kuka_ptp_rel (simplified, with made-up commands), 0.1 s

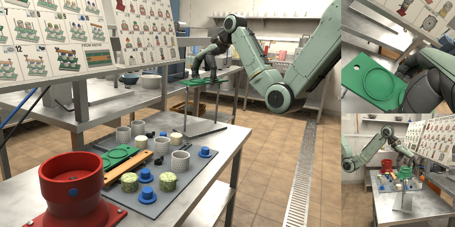R joints 47 21 117 4 -101 -3, 486 -388 246, 0 0 -100, 75 -66 0, 74, tips 19 7 149, 31 100 150, 8 100 150, -13 51 67. Torso joints 680. Base. Camera 424 715 442, 17 -93 -31, -98 -19 4

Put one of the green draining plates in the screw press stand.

PTP_REL {A1 0.09, A2 0.00, A3 -0.24, A4 0.04, A5 0.23, A6 -0.08}
GRIP(59.1)
